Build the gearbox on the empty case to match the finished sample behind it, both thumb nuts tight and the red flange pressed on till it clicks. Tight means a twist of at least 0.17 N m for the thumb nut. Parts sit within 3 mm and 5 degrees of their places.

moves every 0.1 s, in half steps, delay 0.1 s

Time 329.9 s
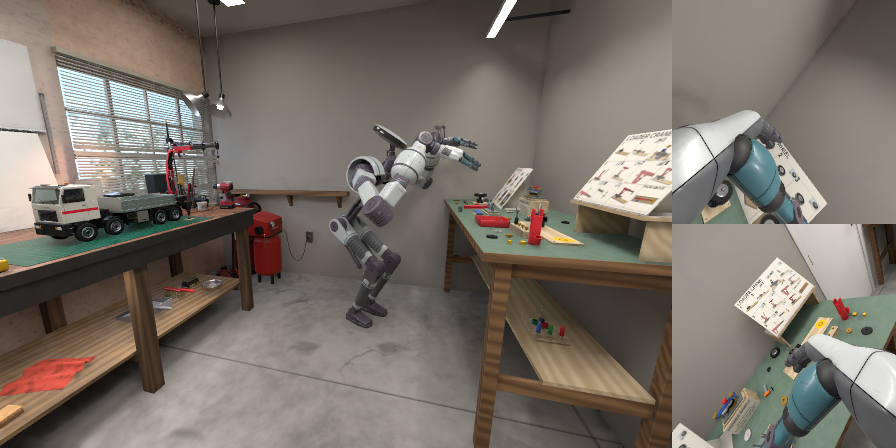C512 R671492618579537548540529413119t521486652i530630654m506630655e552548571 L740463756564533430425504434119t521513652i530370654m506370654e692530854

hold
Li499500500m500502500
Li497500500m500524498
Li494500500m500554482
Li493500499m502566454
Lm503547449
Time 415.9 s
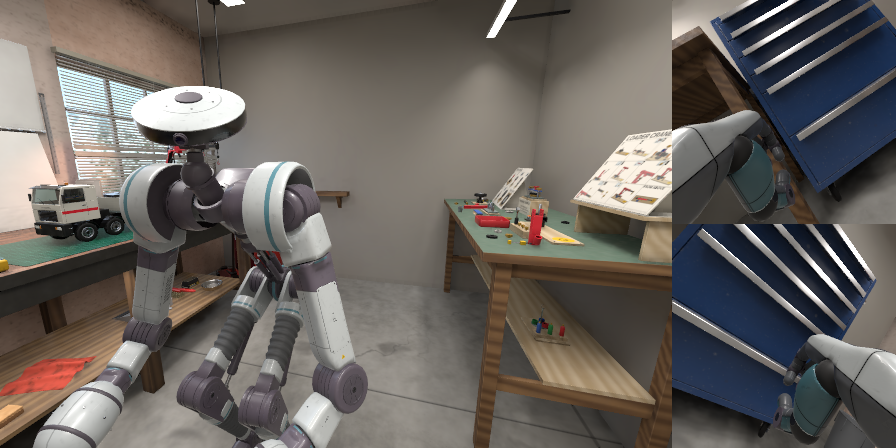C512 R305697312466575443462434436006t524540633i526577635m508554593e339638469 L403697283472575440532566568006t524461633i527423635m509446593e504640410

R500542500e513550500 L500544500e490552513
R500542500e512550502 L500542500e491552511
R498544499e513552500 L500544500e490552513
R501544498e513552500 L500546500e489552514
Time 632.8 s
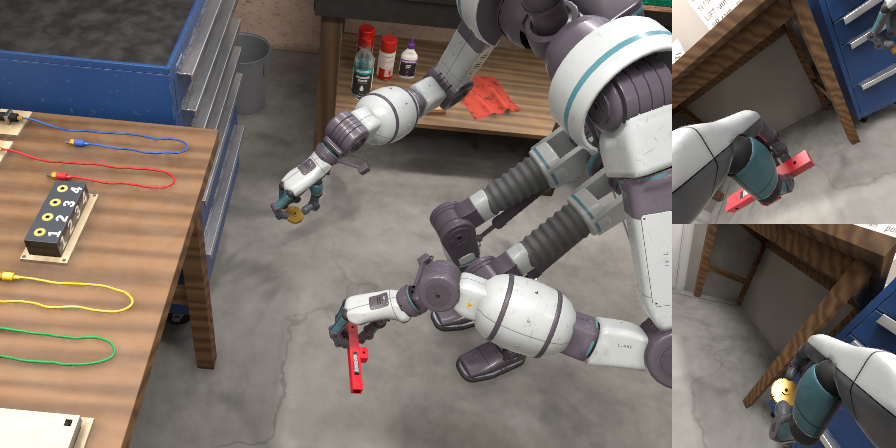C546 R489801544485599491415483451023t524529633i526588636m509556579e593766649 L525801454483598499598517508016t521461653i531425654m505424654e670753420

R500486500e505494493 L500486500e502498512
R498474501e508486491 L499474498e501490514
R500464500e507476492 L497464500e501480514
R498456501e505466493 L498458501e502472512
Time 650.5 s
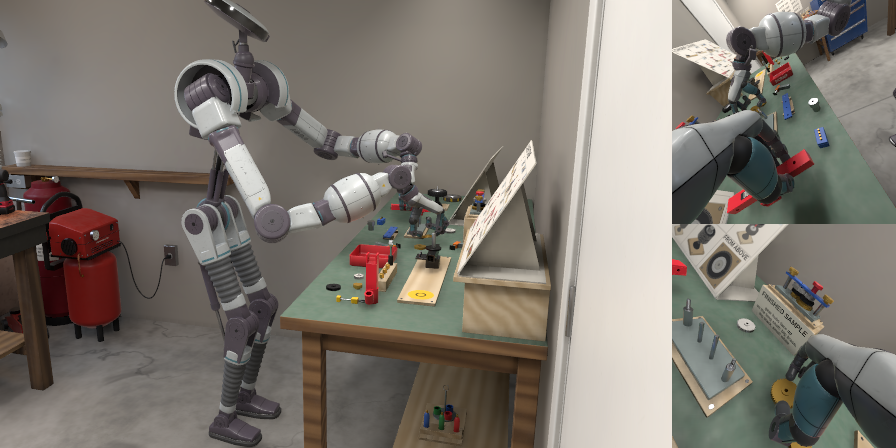C515 R581647767504600501599496511023t525528634i525588636m509556579e448626731 L567637848500600500505500600016t521460653i530424654m505424654e490590948

L498524499
hold
hold
hold
R500500500
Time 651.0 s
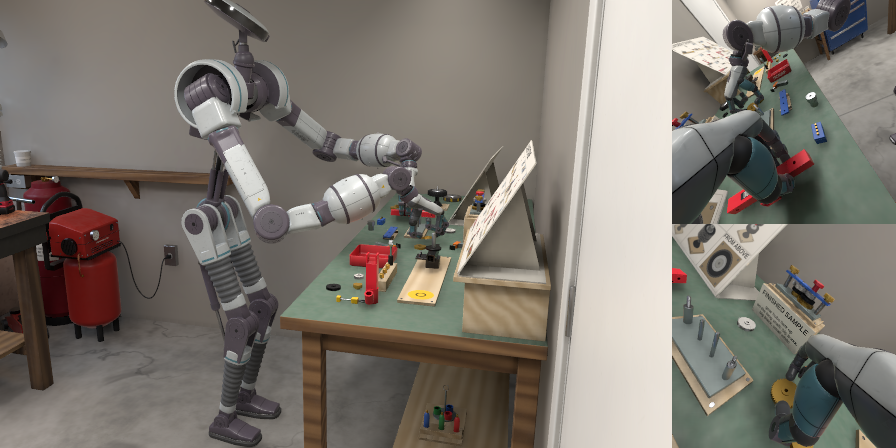C515 R581647767504600501599496511023t525528634i525588636m509556579e448626731 L567641847500600500505500600016t521460653i530424654m505424654e490591948

R502504501499500502500
R502508501t499516493
R500510503
R499510502
R500508500
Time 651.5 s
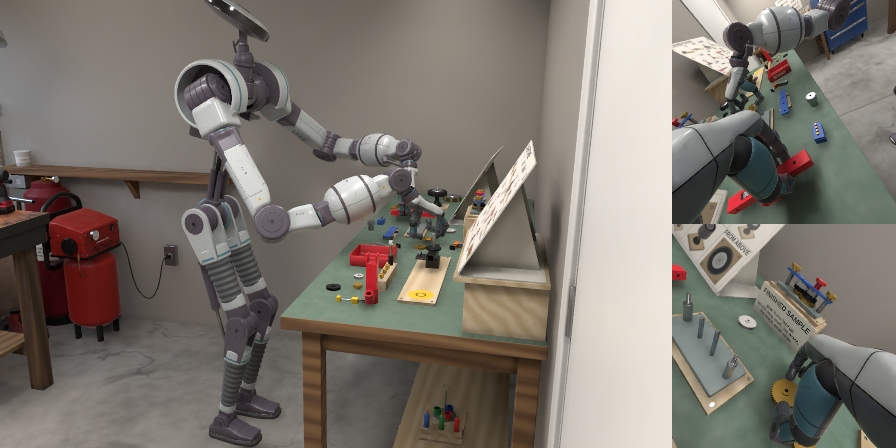C515 R581649767503600500599497511023t524528634i525588636m509556579e448626731 L567641847500600500505500600016t521460653i530424654m505424654e490591948

R500508500
R500508500
R500508500
R500508500
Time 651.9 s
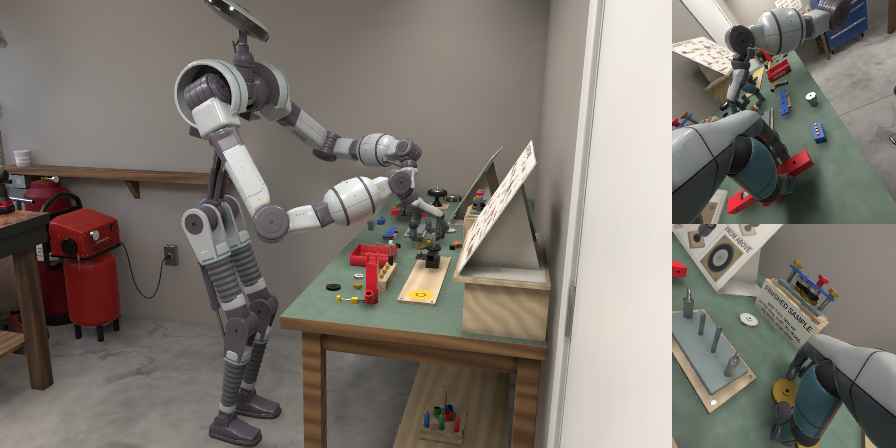C515 R581651767503600500599497511023t523528633i525588635m509556579e448627732 L567641847500600500505500600016t521460653i530424654m505424654e489591948

R500508500
R500508500
R500498500
hold
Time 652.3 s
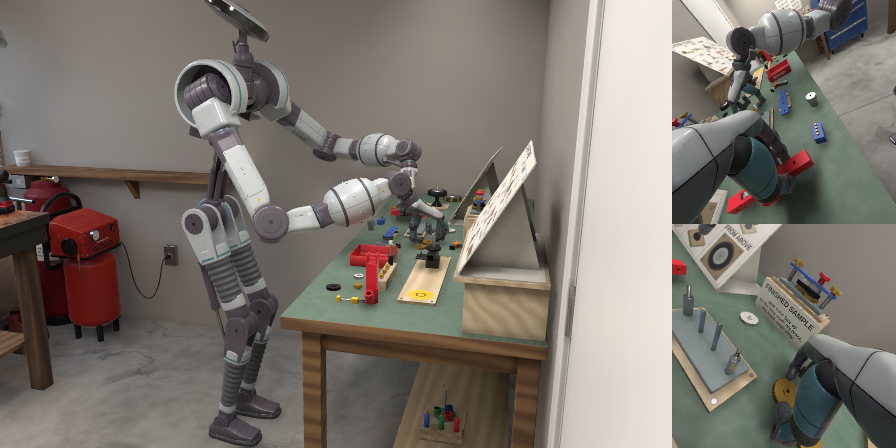C515 R581652767503600500599497511023t523528633i525588635m509556579e448627732 L567641847500600500505500600016t521460653i530424654m505424654e490591948

R502498501
Rt502516494
R500498500
hold
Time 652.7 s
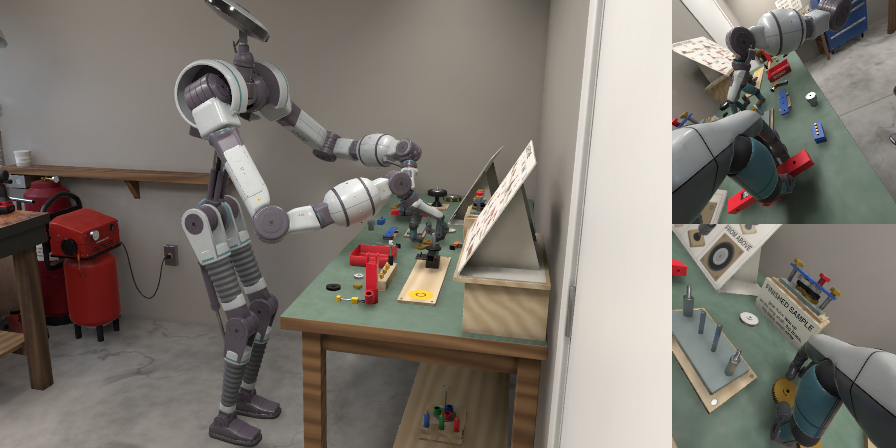C515 R581651768503600500599497511023t523528633i525588635m509556579e448627732 L567641847500600500505500600016t521460653i530424654m505424654e490591948

R500500500t501509497i502491497
R500502500t499501500i500499500e501494486
Rt500499500i500501500e502492481
hold
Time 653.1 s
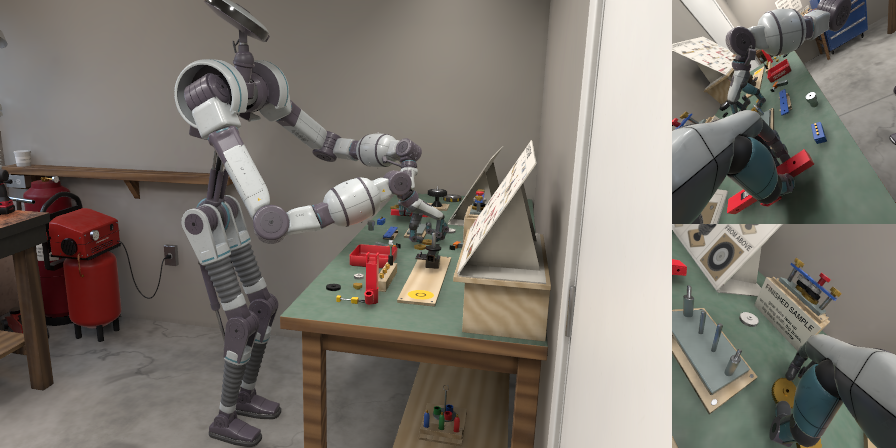C515 R581651768503600500599497511023t524528633i525588636m509556579e448626731 L567641847500600500505500600016t521460653i530424654m505424654e490591948

Rt500498500i500502500
hold
Rt499497500i499504500
Ri499503500
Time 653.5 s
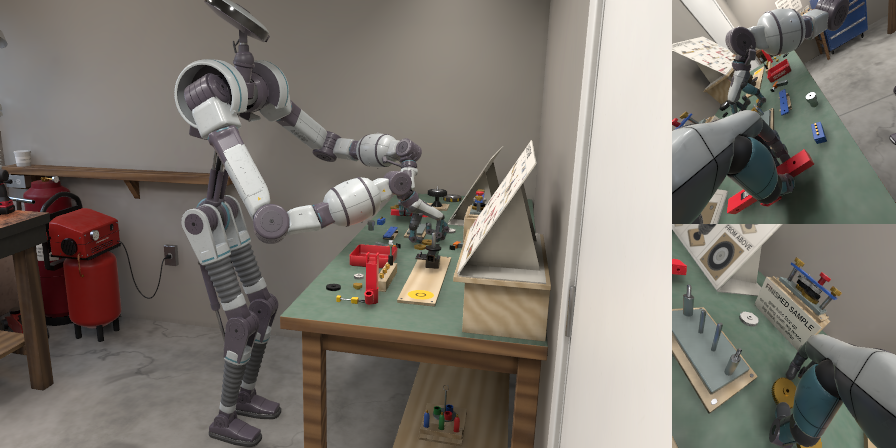C515 R581652767503600500599497511026t523526633i525590636m509556579e448626729 L567641847500600500505500600016t521460653i530424654m505424654e490591948

Rt500498500m500499505
Rt501499500m500498509
Rm500498509
Rt501500500m500500507 L500502500
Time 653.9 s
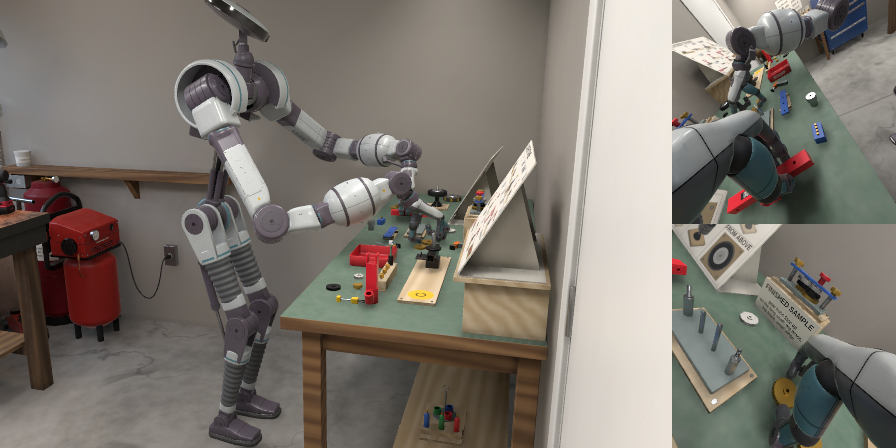C515 R581651767503600500599497511029t523524633i524592636m509554586e448626729 L567641847500600500505500600016t521460653i530424654m505424654e490591948

Rm500501505 L500506500
L500510500
Rm500500502 L500512500
L500512500
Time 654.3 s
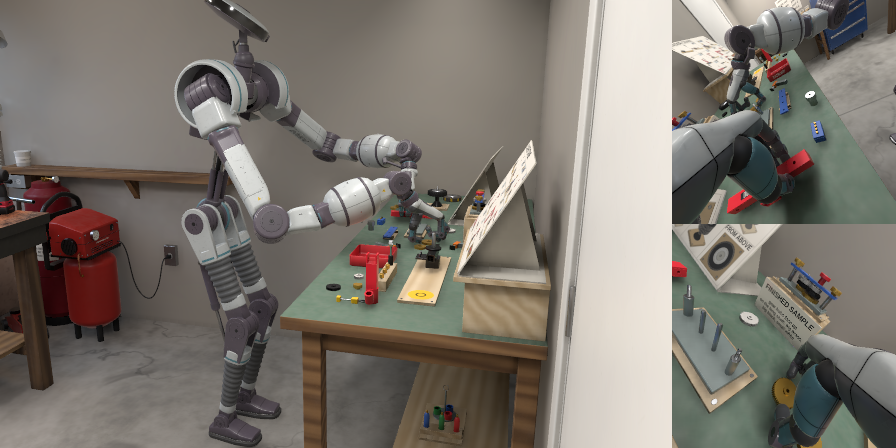C515 R581651768503600500599497511029t524524633i524592636m509555592e448626729 L567642847500600500505500600016t521460653i530424654m505424654e489592947

Rm500500501 L500512500
L500510500
L499510502
L499510502
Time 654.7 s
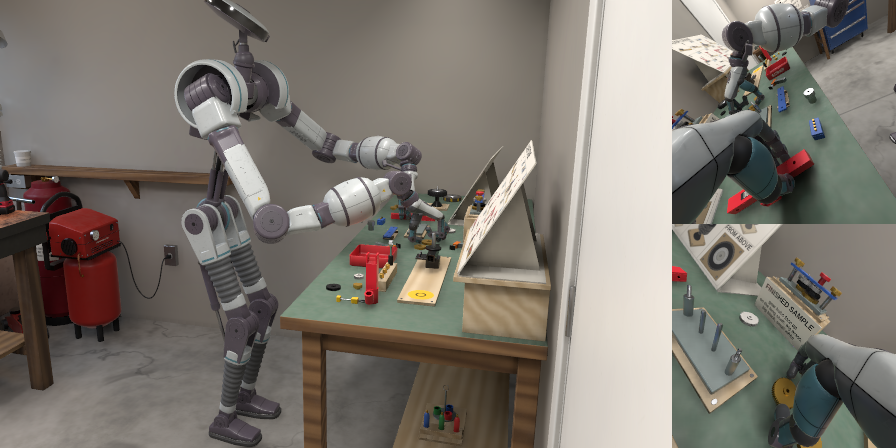C515 R581651768503600500599497511029t524524633i524592636m509554593e448626729 L567645847500600500505500600016t521460653i530424654m505424654e489593947

L500510500
L500508500
L500506500
L500506500
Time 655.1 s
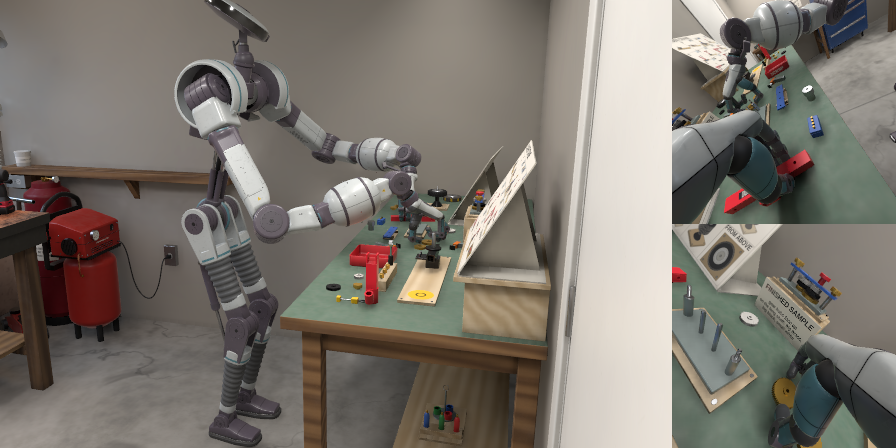C515 R581651768503600500599497511029t524524633i524592636m509554593e448626729 L567646848501600500505500600016t521460653i530424654m505424654e489593947

L500500500
hold
hold
hold
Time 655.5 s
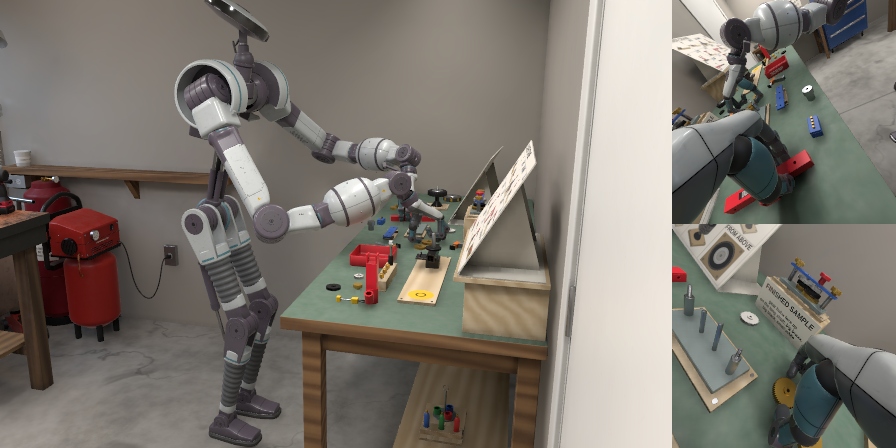C515 R581652768503600500599497511029t524524633i524592636m509554593e448626729 L567646848501600500505500600016t521460653i530424654m505424654e488593947

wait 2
Lt500485496i500508498m501505498
L500500500500500503500t501500500i500501500m500501500
Lt500501500i500499500m500499500
hold
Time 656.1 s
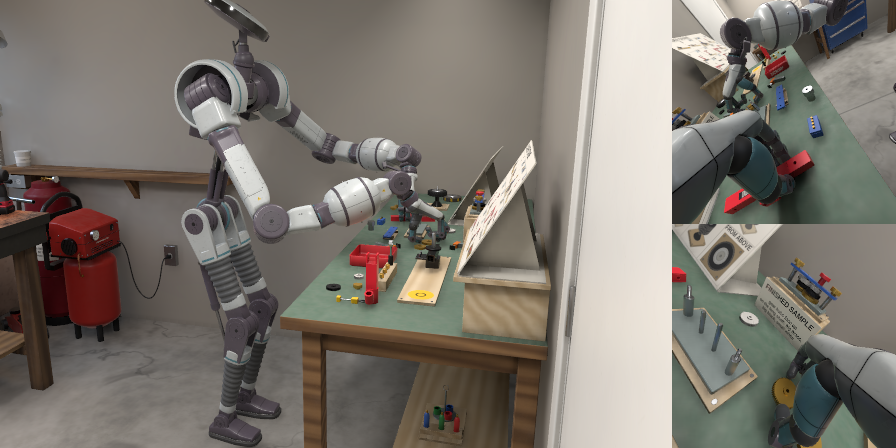C515 R581651768503600500599497511029t524524633i524592636m509554593e448626729 L567646848500600500505500600018t522462653i530423655m506423654e489593947

L500500500t500500499i500499500m500499500
Li500499500m500499500
Lt500504500i500495500m500495500
Lt500509500i500492500m500491500
Lt500508500m500493500
Lt500504500
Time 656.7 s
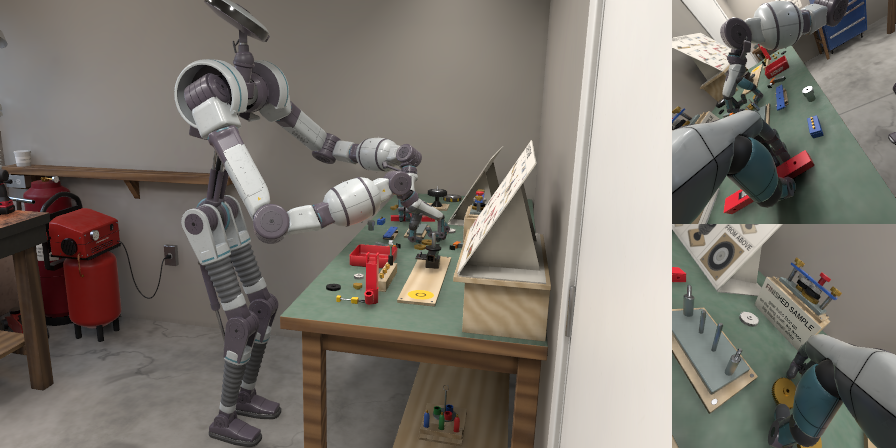C515 R581651768503600500599497511029t524524633i524592636m509554593e448626729 L567646848499600500505500600029t521467653i530418654m505417654e489593947

L500496500
R500494500 L500474500
R500488500 L501448498i500499500m500499500
R500480500 L503422500
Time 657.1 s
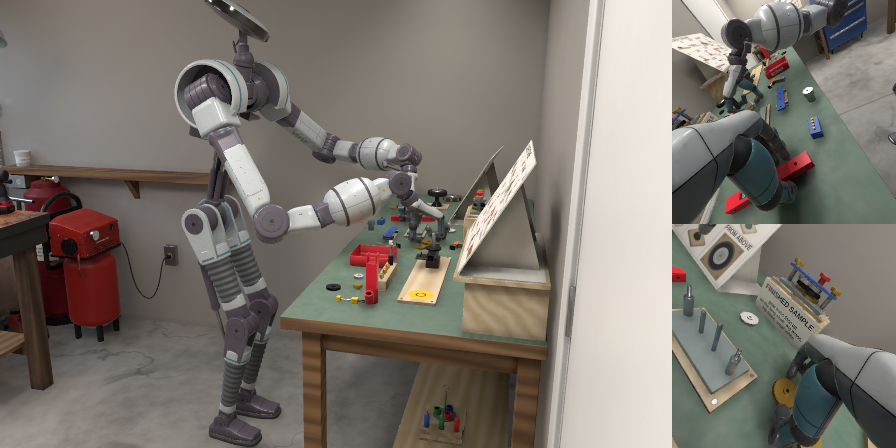C515 R581651768503600500599497511029t524524633i524592636m509554593e448626729 L567645848499600500505500600037t521471653i530414655m505414654e489593947

R500478500t500501500i500499500 L500410500t500501500i500498500m500498500
R499476502t500505500i500495500 L500406500
R499476502t500508500i501492500 L500416500
R499486502t500510500i501490500 L502434501
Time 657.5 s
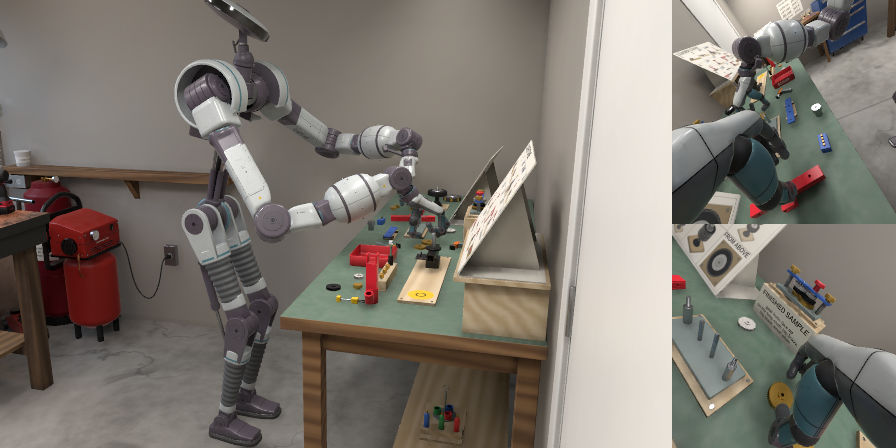C515 R581647768503600500599497511027t524525633i525591636m509554593e449625729 L567627847500600500505500600039t521472653i530412655m505412654e492587949

Rt500510500i501490500 L500450500
Ri501494500 L501472498
Rt500501500i500499499
Rt501498498i501494497m500500499
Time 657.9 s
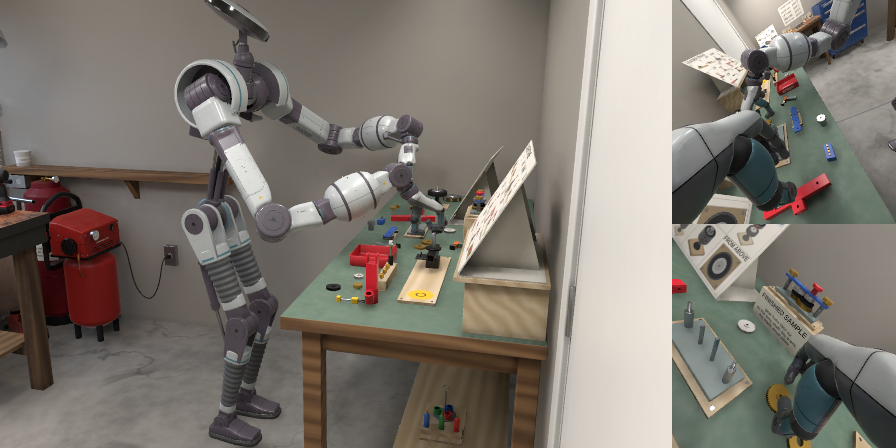C515 R581645768503600500599497511009t524538634i526579636m509554593e450625729 L567616847500600500505500600040t521472653i530412655m505412654e495584949

Rt500495500i500498500m499500500
Rt500499500m500500501
Rt500503501m500500501
Rt500505500
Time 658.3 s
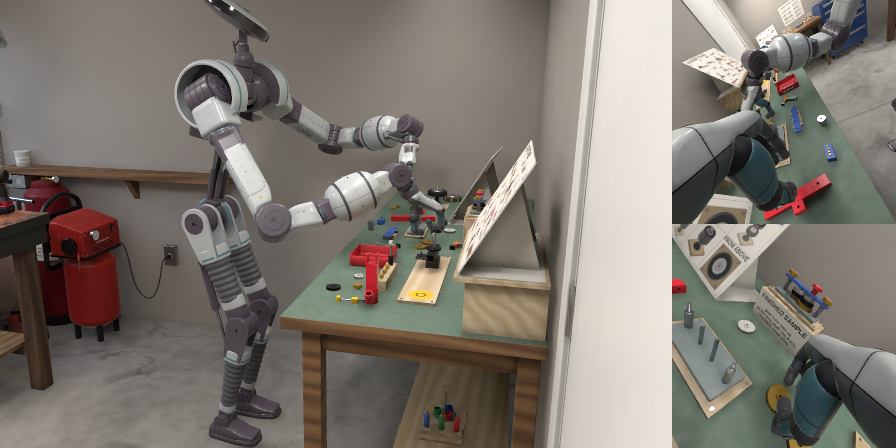C515 R581645768503600500599497511011t524534633i526577635m508554593e450625729 L567616847499600500505500600040t521472653i530412655m505412654e495584949

Rt500505498i501495498m500500499
Rt501510495i502490495m500499496
Rt502514494i503486493 Lt500505501i499494501m501505498
Rt501512495m500500496 Lt500517503i497480503m501520485
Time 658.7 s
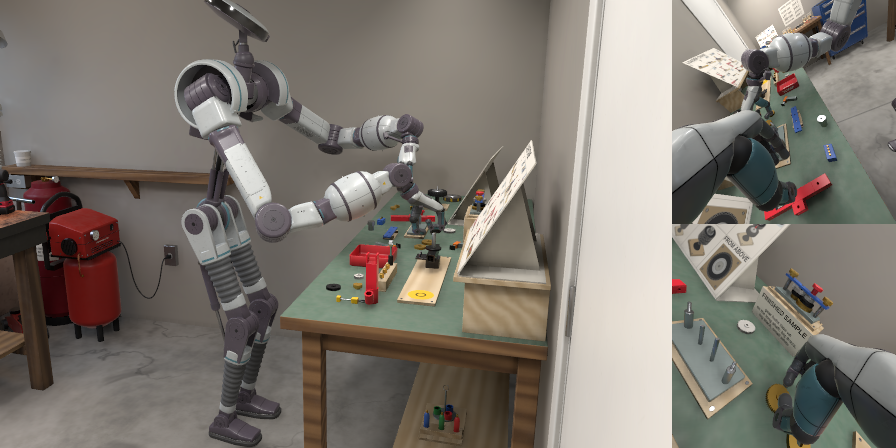C515 R581645768503600500599497511001t525541631i527572633m509554592e450625729 L567616847499600500505500600040t521472653i530412655m505412654e495584949

Rt501508497i501496498m500500496 Lt500530501i494472501m502529465
Rt500506498m500500496 Lt501531499i493468497m502526448
Ri500498499m500500496 Lt500525496i494478495m502514462
Rm500500496 Li497489497m501504481
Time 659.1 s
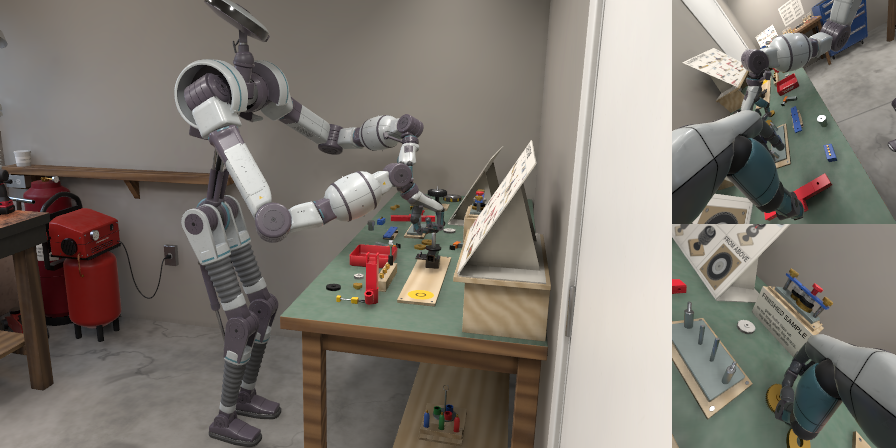C515 R581645768503600500599497511000t525550629i529566630m509554586e450625729 L567616847499600500505500600074t522505654i523376655m508445607e495584949

Rt500504498m500500496 Lm500501493
Rm500500496 Lm500499495
Rt501503498i501498499m500501497 Lm500499496
Rt499489504i498511505m500501512
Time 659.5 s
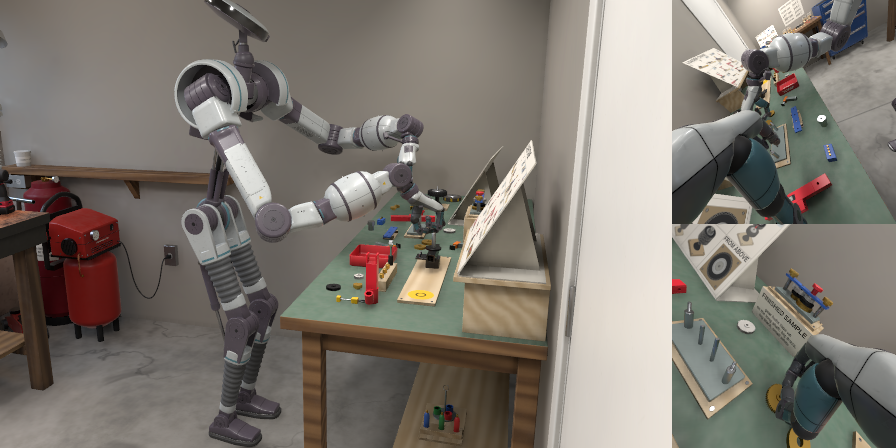C515 R581645768503600500599497511000t525550629i528566630m509554581e450625729 L567616847499600500505500600084t521513652i521371653m508446595e495584949

Rt499487504i498513505m500500513
Rt499489504i498510504
hold
hold
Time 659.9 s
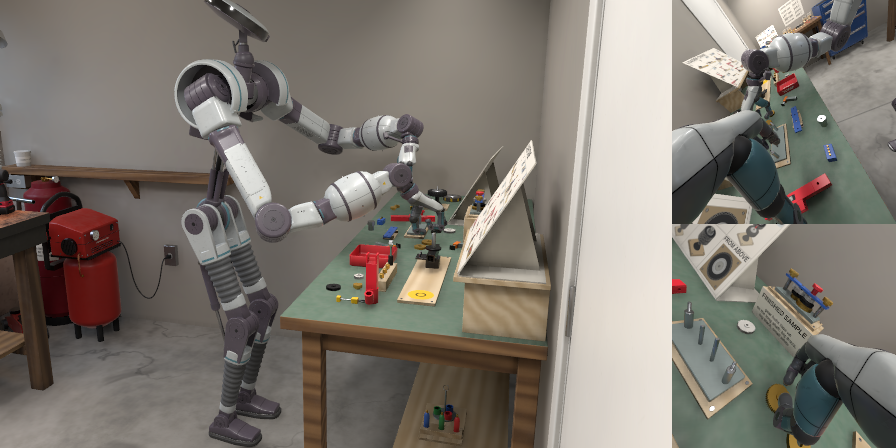C515 R581645768503600500599497511006t524539633i527578635m509554592e450625729 L567616847499600500505500600085t521514652i521371653m508446593e495584949

Rt500501500
Rt500501500
Ri500499500
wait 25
R500502500
R498506499501500498500
R498510499
R500512497
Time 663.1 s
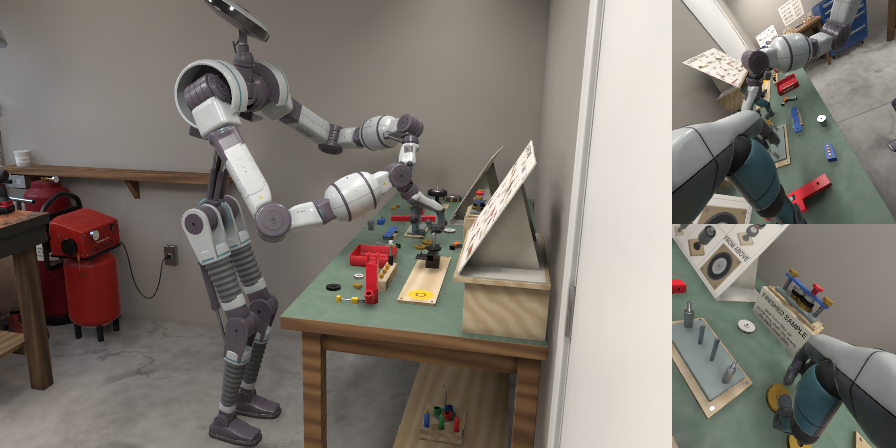C515 R581645768504600500599496511006t524539633i527577635m509554593e449625729 L567616847499600500505500600085t521514652i521371653m508446593e495584949

R500512497
R498514499
R500514500
R500512500
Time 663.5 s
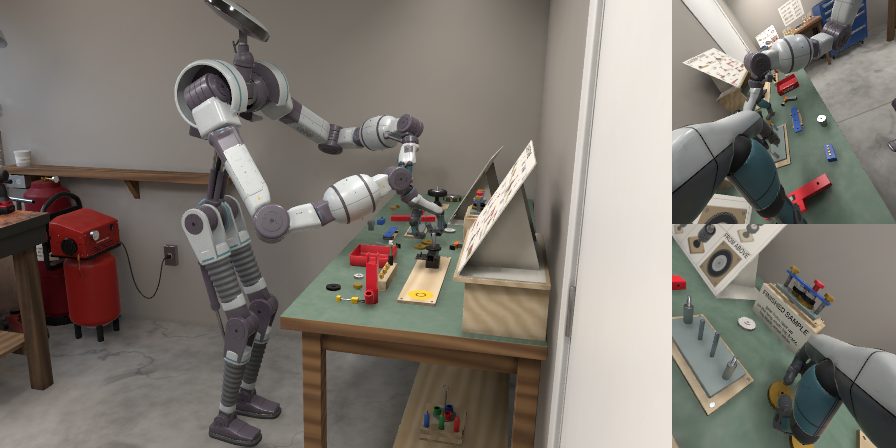C515 R581648767504600501599496511006t524539633i527577635m509554593e448625729 L567616847499600500505500600085t521514652i521371653m508446593e495584949

R500512500
R500512500
R500512500
R500512500
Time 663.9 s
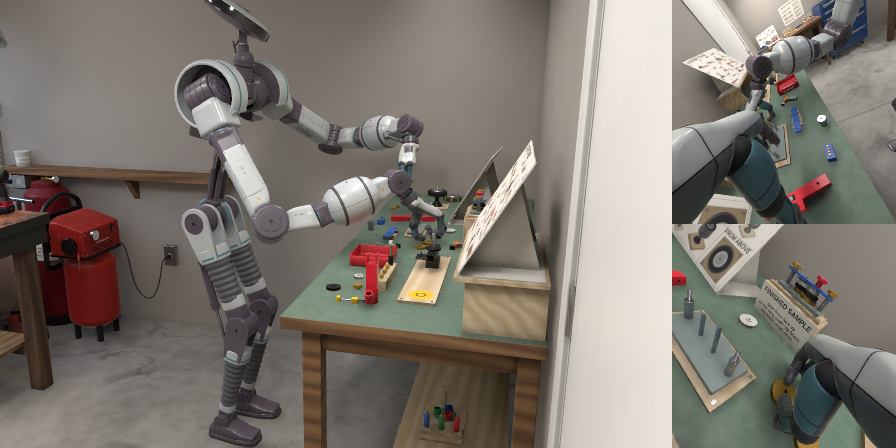C515 R581650767504600501599496511006t524539633i527577635m509554593e448626729 L567616847499600500505500600085t521514652i521371653m508446593e495584949

R500500500
hold
Ri499500501
hold
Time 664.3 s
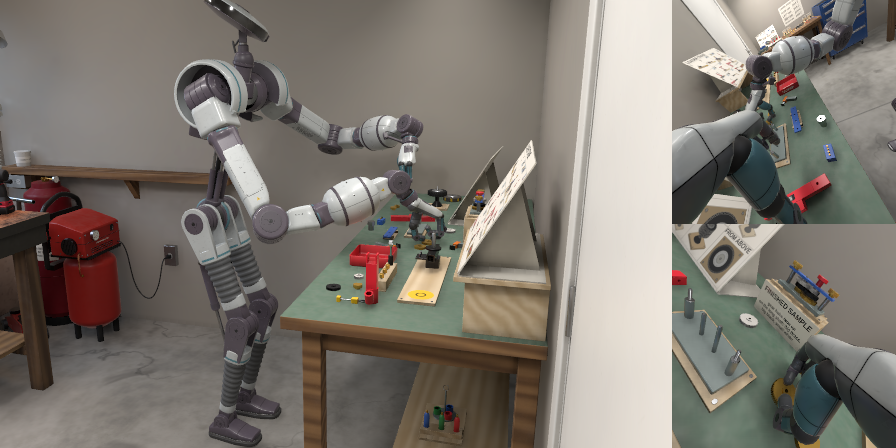C515 R581650767504600501599496511006t524539633i527577635m509554593e448626729 L567616847499600500505500600085t521514652i521371653m508446593e495584949

hold
hold
hold
Ri500501500
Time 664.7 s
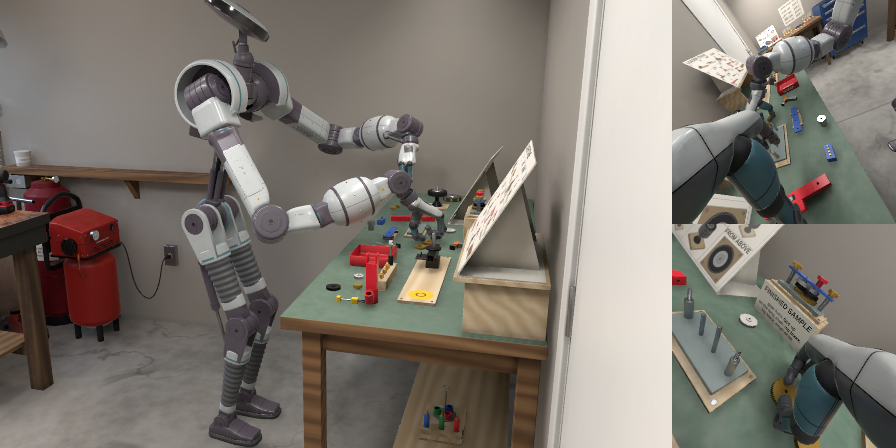C515 R581650767504600501599496511006t524539633i526577635m509554593e448626729 L567616847499600500505500600085t521514652i521371653m508446593e495584949

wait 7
Rt500502500i500498500
Rt500505500i500495500
hold
Rt500504500i501495500
Rt500503500i500501500
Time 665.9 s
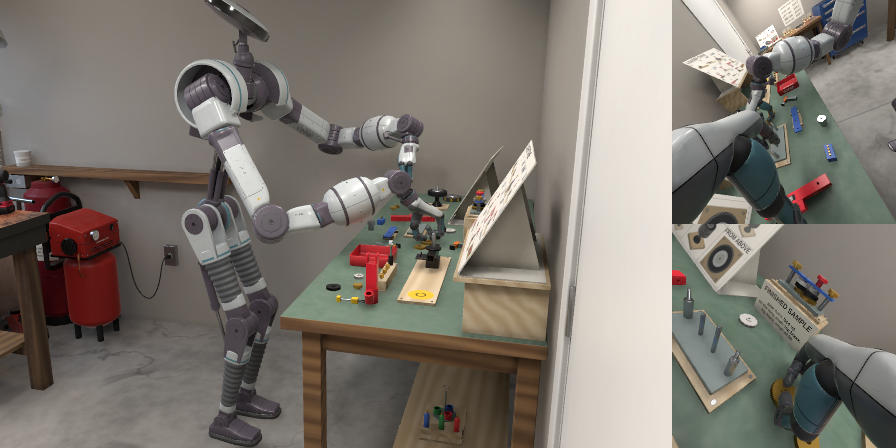C515 R581650767504600501599496511000t524544633i527573635m509554593e448626729 L567616847499600500505500600085t521514652i521371653m508446593e495584949

Rt500499500i500499500
Rt501504497i501494497m500500498
R500502500t501509495i502489495m500499496
Rt502512493i503487493
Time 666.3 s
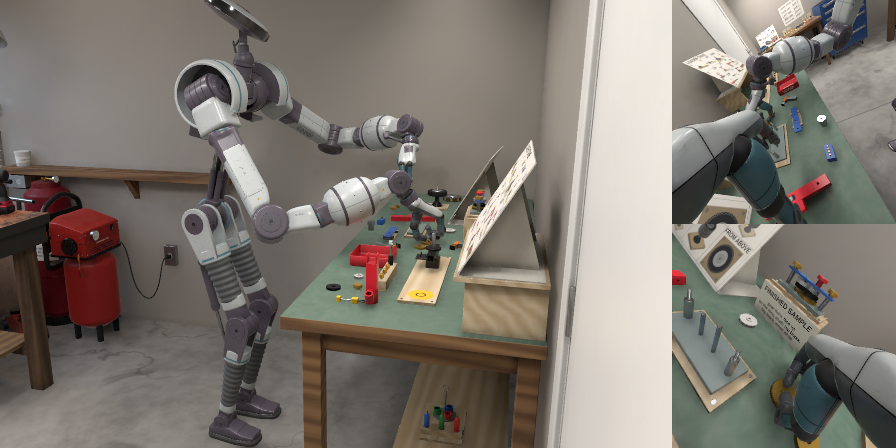C515 R581650767504600501599496511000t524543633i527572635m509554592e448626729 L567616847499600500505500600085t521514652i521371653m508446593e495584949

Rm500500496
Rt501514493i502487493m500500496
Rm500500496
Rm500500496
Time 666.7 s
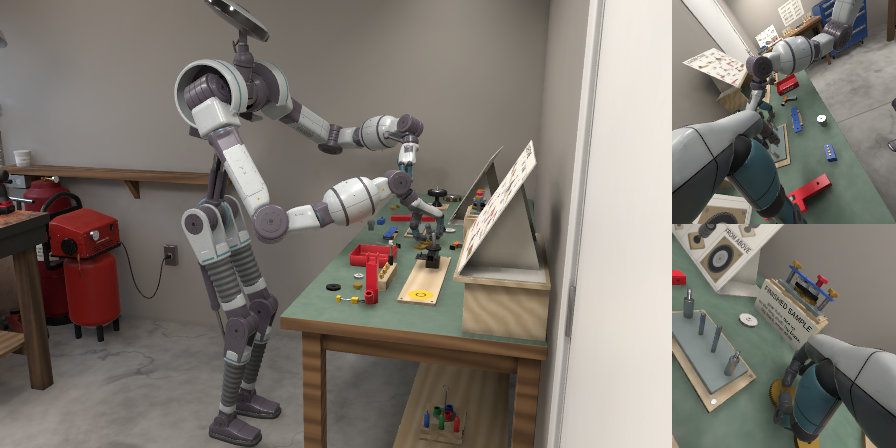C515 R581650767504600501599496511000t525544633i528572635m509554586e448626729 L567616847499600500505500600085t521514652i521371653m508446593e495584949

hold
Rm500500496
hold
Rm500501497
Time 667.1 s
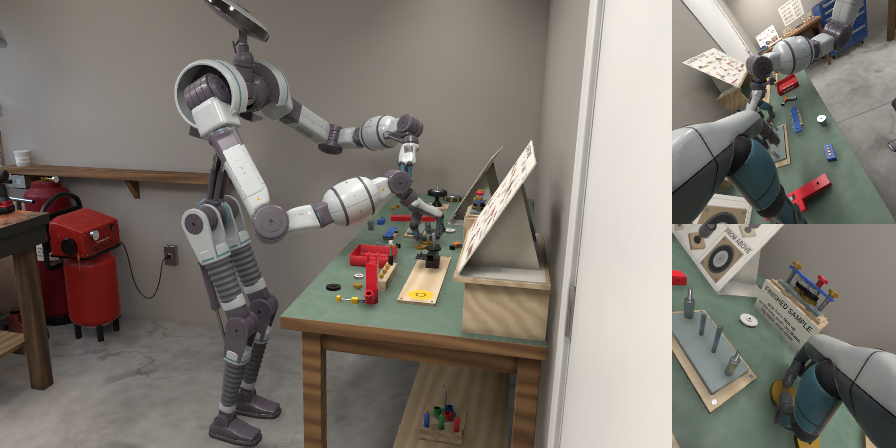C515 R581650767504600501599496511000t524544633i527572635m509554582e448626729 L567616847499600500505500600085t521514652i521371653m508446593e495584949

hold
hold
Rm500501499
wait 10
R500496500 L499500523498486493500t500492502i500502501
R500488500 L498500547497472487500t500489502i500505502
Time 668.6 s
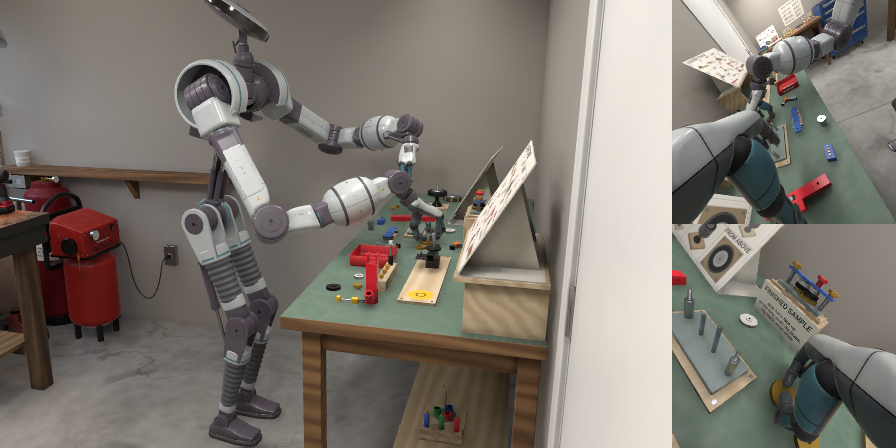C515 R581650767504600501599496511000t524544633i527572635m509556579e448626729 L567616847500600500504500600085t521513652i521371653m508446593e495584949

R500482500 L495500563496464483500t500487501i500508502
R499476502 L493500562496462483500t500488500i500510501
R499470502 L495502560496462483500t500490500i500510500
R500462500 L496502559496464483500t500490500i500510500
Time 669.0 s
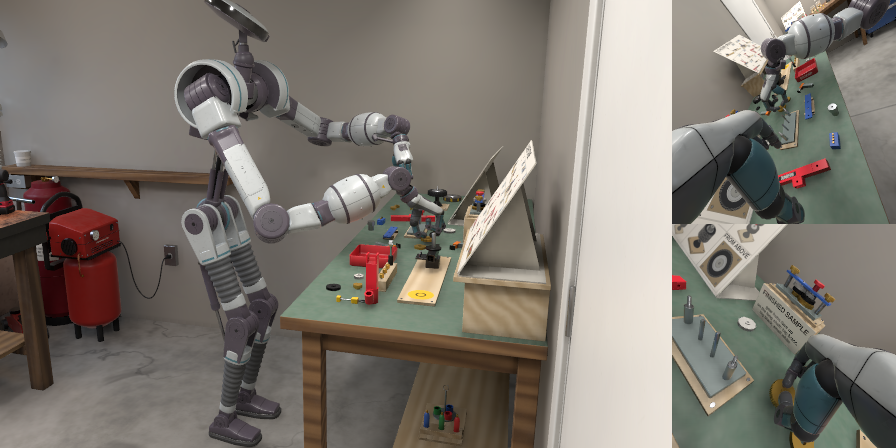C515 R581647767504600501599496511000t524544634i527572635m509556579e448625729 L567616859511599499479503598063t521497653i522382655m508446593e482576963

R502456501 L497500557496466483500t501491498i500509500e440410567
R502456501 L497500557494466482500t501490492i500510499e452374564
R500456503 L496500556494466482500t502489484i500510493e471340554
R499458502 L495500553496468483500t502490483i501510488e487328538
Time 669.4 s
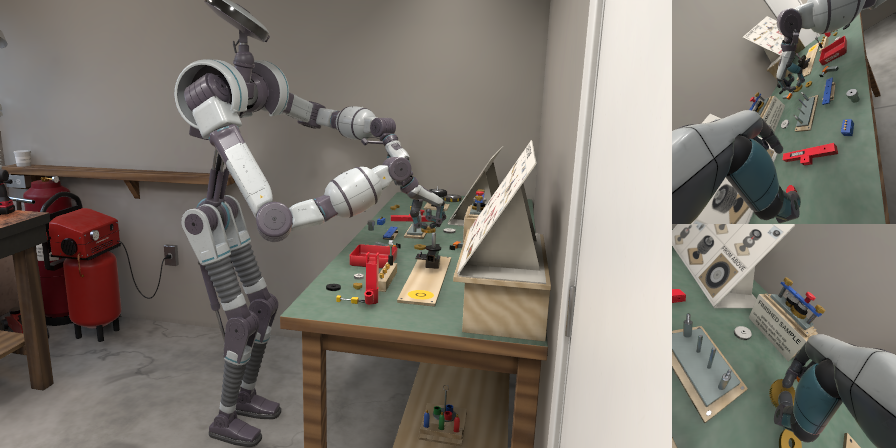C515 R581638767504600501599496511000t524544634i527572635m509556579e451624728 L567616871522597500456510589043t522484648i522395654m508446593e470558976

R498464506 L495502550495470488500t501493488i502509484e499338520
R498466512 L498504547494470492500t501493495i503509488
R496470520 L496508549494470495500t500492498i502509493
R494474536e516488493 L498510556493466496500t500495500i501509498
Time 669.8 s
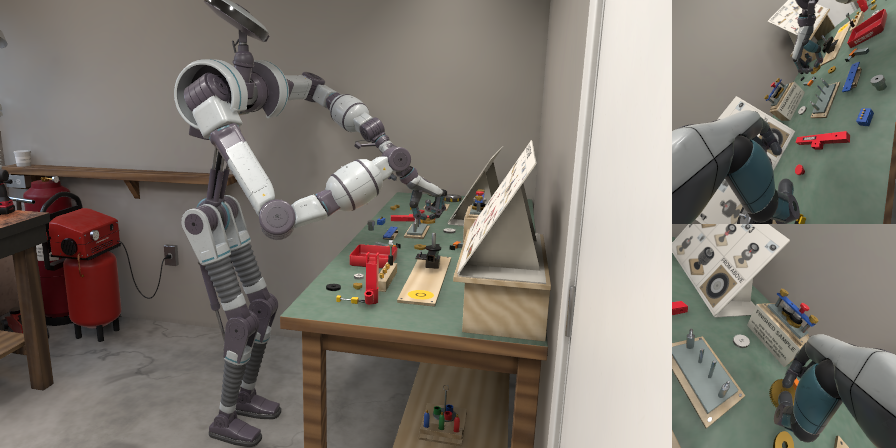C515 R580631769504600501599496511000t524544634i527572635m509556579e454622728 L567617881529596502438517577025t524473634i524409637m508446593e469527981

R491482549e517484486 L500512560491464498500t500494500i501506499
R487492557e513492497 L500518560491462505500i501505500
R489496558e510500513 L501522555491462508500t500499500
R487500560e512494507 L504528552491462511500t500500499i500502500
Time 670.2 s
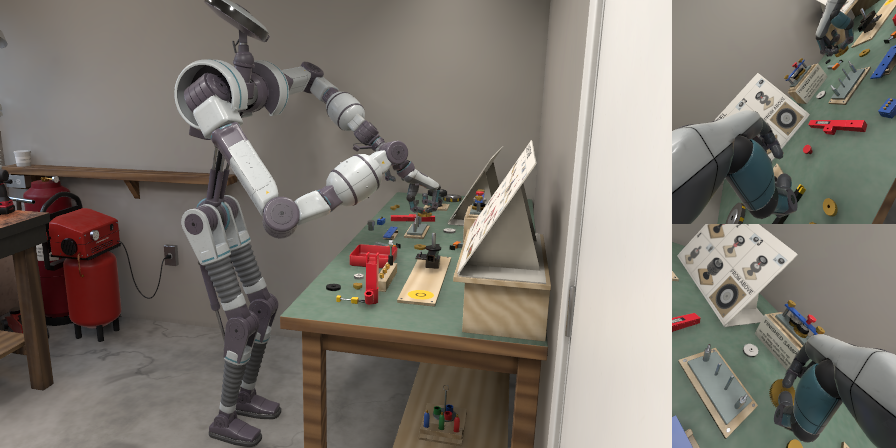C515 R578628781504600501599496511000t524544634i527572635m509556579e457620728 L567620894527596503419521555014t524466634i526418635m508446593e467515982

R489500558e515488497 L503534547491462514500t500499500
R487500557e514490501 L503540544493462515500t500498499i500505499m500500499
R487500557e516490503 L501546537493464515500t500499500i500501500m500501500
R490502554e518486497 L502548530493464512500t500498499i500502499m500500499
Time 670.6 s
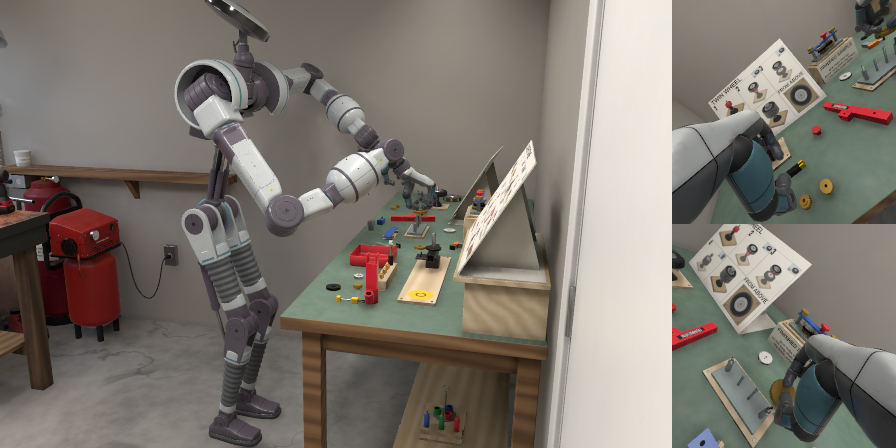C515 R576628791504600501599496511000t524544634i527572635m509556579e459619728 L567627902517598503407515533012t524465633i526421635m508446592e467517982

R492508545e514490501 L502552523493462512500t500500501i500498500m500500501
R494520526 L503558515494462513500
R497522510 L503558513497466513500t500501500
R500516500 L501554508498472509500
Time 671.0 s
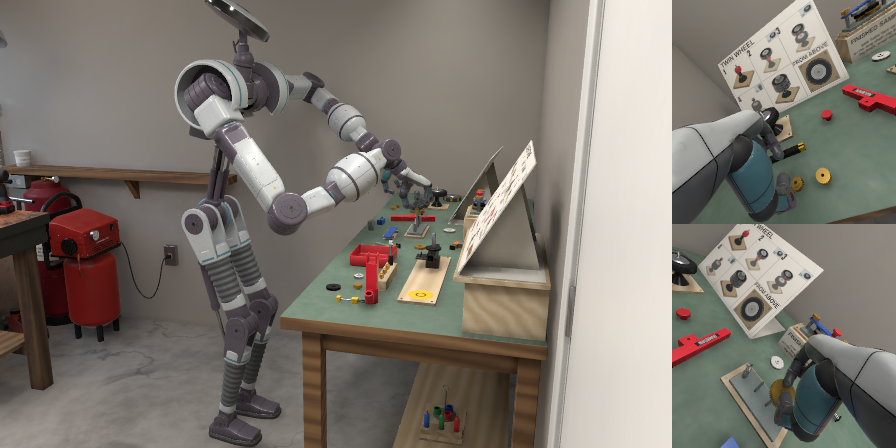C515 R574630799504600500599496511000t524544634i527572635m509556579e461617729 L567638907507600500401507507012t524465634i526419635m508446593e468527982

R500506500500500500500 L500548503498482506500
L500530500500490503500
hold
hold
